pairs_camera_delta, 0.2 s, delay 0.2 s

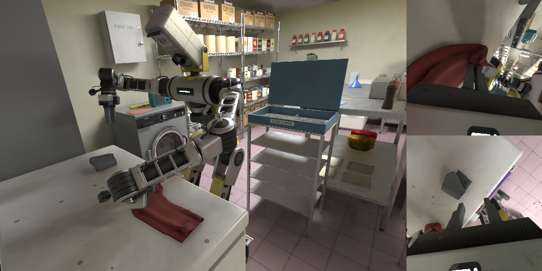R -439 -71 959, 0 98 19, -3 -19 98, 44. L -186 177 675, 1 28 96, -7 -96 28, 5. Base. Camera 1266, -6 -94 -34

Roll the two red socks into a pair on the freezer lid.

R: position x=+0 y=+0 z=+0 | L: position x=+0 y=-3 z=+4 rotation rx=+0.3 ry=+0.0 rz=-0.1 grip=+14 | base forward=+0 left=+0 turn_left=+0.0
